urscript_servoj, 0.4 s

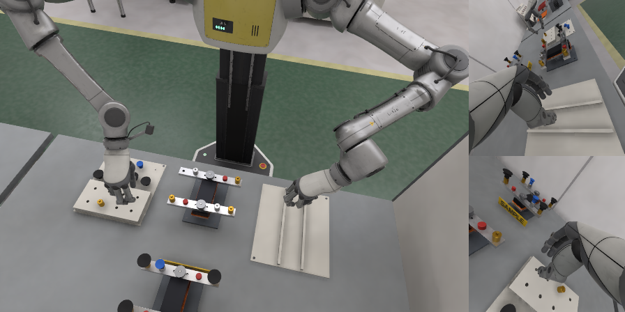R joints 84 59 -125 112 11 -38 115, 627 -204 127, 1 2 -100, 98 19 2, 30, tips 15 27 134, 26 74 135, 7 74 135, -11 43 71. L joints 36 74 -54 117 88 -43 -27, 540 295 134, 0 0 -100, -37 93 0, 40, tips 14 -23 134, 26 -79 135, 7 -79 135, -11 -43 71. Torso joints 883. Base. Camera 968 138 860, -59 -8 -80, -20 98 5
servoj([1.4710, 1.0235, -2.1791, 1.9549, 0.1971, -0.6643, 2.0026]) # right
rq_move(180) # right
set_thumb([0.015, 0.027, 0.134]) # right
set_index([0.026, 0.074, 0.135]) # right
set_middle([0.007, 0.074, 0.135]) # right
set_ring([-0.011, 0.043, 0.071]) # right
servoj([0.6283, 1.2903, -0.9442, 2.0400, 1.5282, -0.7531, -0.4642]) # left
rq_move(158) # left
set_thumb([0.014, -0.023, 0.134]) # left
set_index([0.026, -0.079, 0.135]) # left
set_middle([0.007, -0.079, 0.135]) # left
set_ring([-0.011, -0.043, 0.071]) # left
set_torso([0.883])
set_base([0.000, 0.000, 0.0000])

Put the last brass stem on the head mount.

servoj([1.4065, 1.1502, -2.1956, 1.8097, 0.1400, -0.4575, 1.9397]) # right
servoj([0.6306, 1.2926, -0.9430, 2.0422, 1.5303, -0.7554, -0.4625]) # left
set_torso([0.881])
set_base([0.000, 0.000, 0.0001])
